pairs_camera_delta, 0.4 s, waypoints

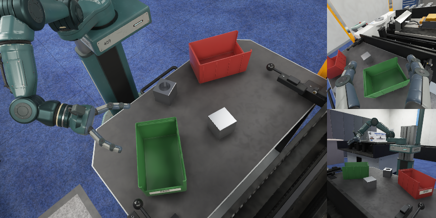R -110 46 609, 96 21 18, -13 91 -39, 104, tips 0 -60 123, 10 59 124, -10 59 124. Camera 836, -11 -56 -82

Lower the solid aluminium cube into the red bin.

position x=+90 y=+38 z=+20 rotation rx=+6.3 ry=-4.4 rz=+12.5 grip=+1 thumb thumb_x=+0 thumb_y=-1 thumb_z=+0 index index_x=+0 index_y=+0 index_z=+0 middle middle_x=+0 middle_y=+0 middle_z=+0
